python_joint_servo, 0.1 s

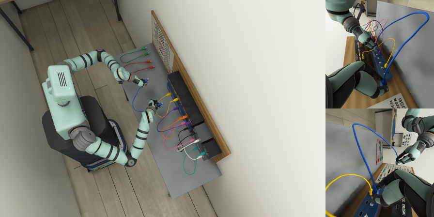R joints 41 44 -22 110 80 -72 -39, 552 -146 1024, 71 -1 -70, 1 100 0, 4, tips 13 27 104, 16 49 106, 6 38 52. L joints 62 34 -45 115 56 -94 20, 530 32 1059, 65 27 -71, -37 93 0, 4, tips 13 -27 104, 14 -49 105, 6 -38 53. Torso joints 282. Base. Camera 301 -700 2576, 16 31 -94, 91 -41 2
right.servo_j([0.708, 0.763, -0.387, 1.918, 1.394, -1.259, -0.680])
right.gripper.move(0.004)
right.move_thumb(0.013, 0.027, 0.104)
right.move_index(0.016, 0.049, 0.106)
right.move_middle(0.006, 0.038, 0.052)
left.servo_j([1.075, 0.586, -0.793, 2.002, 0.985, -1.648, 0.345])
left.gripper.move(0.004)
left.move_thumb(0.013, -0.027, 0.104)
left.move_index(0.014, -0.049, 0.105)
left.move_middle(0.006, -0.038, 0.053)
torso.move(0.282)
base.move(0.000, 0.000, 0.000)

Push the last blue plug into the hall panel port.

right.servo_j([0.724, 0.723, -0.399, 1.793, 1.389, -1.200, -0.801])
right.gripper.move(0.000)
right.move_thumb(0.015, 0.049, 0.095)
right.move_index(0.018, 0.027, 0.095)
left.servo_j([1.074, 0.586, -0.793, 2.004, 0.986, -1.649, 0.346])
left.gripper.move(0.000)
left.move_thumb(0.014, -0.037, 0.101)
left.move_index(0.015, -0.039, 0.101)
